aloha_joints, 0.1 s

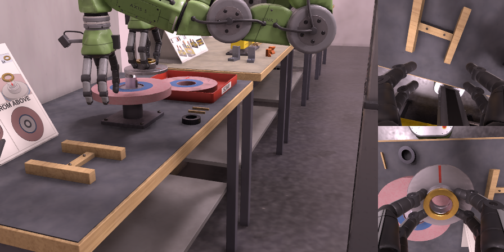R joints -33 21 67 27 116 153 59, 522 89 209, 0 0 -100, -1 100 0, 40, tips 19 -28 146, 18 28 146, -18 28 146, -18 -28 146. L joints 17 -6 91 28 120 148 -150, 515 327 180, 0 0 -100, 29 -96 0, 80, tips 18 48 147, 18 -48 147, -18 -48 147, -18 48 147. Torso joints 758. Base. Camera -48 1185 439, 35 -88 -33, -93 -37 -2
[0.290, -0.098, 1.582, 0.485, 2.091, 2.586, -2.618, 0.63, 0.018, 0.048, 0.147, 0.018, -0.048, 0.147, -0.018, -0.048, 0.147, -0.018, 0.048, 0.147, -0.577, 0.370, 1.165, 0.467, 2.022, 2.665, 1.021, 0.32, 0.019, -0.028, 0.146, 0.018, 0.028, 0.146, -0.018, 0.028, 0.146, -0.018, -0.028, 0.146, 0.758, 0.000, 0.000, 0.000]

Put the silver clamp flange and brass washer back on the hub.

[0.290, -0.101, 1.583, 0.487, 2.091, 2.586, -2.618, 0.63, 0.018, 0.048, 0.147, 0.018, -0.047, 0.147, -0.018, -0.048, 0.147, -0.018, 0.047, 0.147, -0.534, 0.410, 1.136, 0.454, 2.032, 2.650, 0.991, 0.20, 0.018, 0.001, 0.134, 0.020, -0.013, 0.126, -0.016, -0.013, 0.127, -0.016, 0.012, 0.126, 0.759, 0.000, 0.000, 0.000]
